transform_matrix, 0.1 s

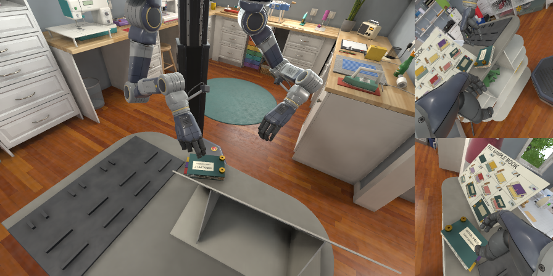R 455 -68 111, 3 22 -98, 99 12 6, 40, tips 15 19 125, 24 74 125, 6 74 125, -10 41 66, -22 39 59. L 404 230 104, 0 0 -100, -37 93 0, 41, tips 15 -19 124, 21 -75 125, 4 -74 125, -12 -75 121, -28 -76 109. Base. Camera 901 -167 597, -70 20 -69, 21 97 7
right matrix: -0.133 0.991 0.033 0.455 0.969 0.123 0.216 -0.068 0.210 0.061 -0.976 0.111; gripper: 0.040; thumb: 0.015 0.019 0.125; index: 0.024 0.074 0.125; middle: 0.006 0.074 0.125; ring: -0.010 0.041 0.066; little: -0.022 0.039 0.059
left matrix: -0.929 -0.370 0.004 0.404 -0.370 0.929 -0.001 0.230 -0.003 -0.003 -1.000 0.104; gripper: 0.041; thumb: 0.015 -0.019 0.124; index: 0.021 -0.075 0.125; middle: 0.004 -0.074 0.125; ring: -0.012 -0.075 0.121; little: -0.028 -0.076 0.109
base: 0.000 0.000 0.000

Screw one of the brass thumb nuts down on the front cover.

right matrix: -0.127 0.991 0.035 0.456 0.966 0.115 0.230 -0.074 0.224 0.063 -0.973 0.112; middle: 0.007 0.074 0.125; little: -0.021 0.040 0.059
left matrix: -0.929 -0.370 0.003 0.404 -0.370 0.929 0.000 0.231 -0.003 -0.002 -1.000 0.104; gripper: 0.040; index: 0.021 -0.074 0.125
